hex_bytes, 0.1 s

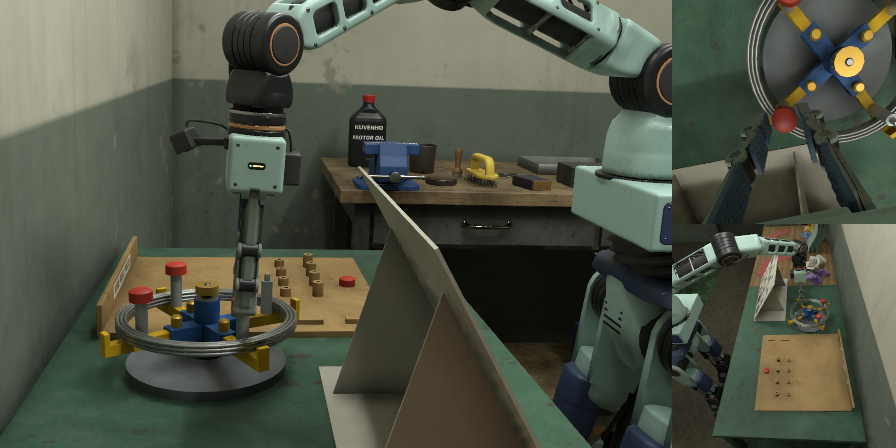R -95 271 884, -6 100 -1, -15 0 99, 34. Base. Camera 1249, 1 21 98, 100 -4 0

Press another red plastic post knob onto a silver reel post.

7FE8037FA800800800B70800800800
